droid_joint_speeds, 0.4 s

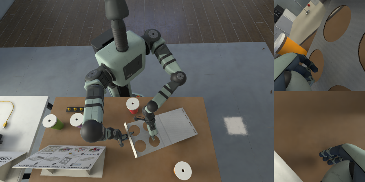R joints 114 33 -18 126 -27 10 70, 323 -255 65, 35 79 -50, -20 -46 -86, 81, tips 13 -10 103, 18 89 104, 3 90 105, -11 90 102. L joints 76 -7 79 87 62 47 -29, 420 -146 88, -1 -1 -100, -91 41 0, 28, tips 12 -11 90, 13 -68 91, 6 -36 61, -8 -34 54. Torso joints 800. Base. Camera 555 -338 1106, -38 31 -87, 70 72 -5

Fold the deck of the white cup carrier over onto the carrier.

[0.01, 0.00, 0.00, 0.01, 0.00, 0.00, 0.00, 0.00, 0.000, 0.000, 0.000, 0.000, 0.000, 0.000, 0.000, 0.000, 0.000, 0.000, 0.000, 0.000, 0.17, 0.18, -0.02, 0.37, -0.06, -0.06, -0.23, 0.56, 0.002, 0.011, 0.009, -0.001, -0.011, 0.008, 0.000, 0.000, 0.002, 0.000, 0.000, 0.000, -0.002, 0.000, 0.000, 0.000]
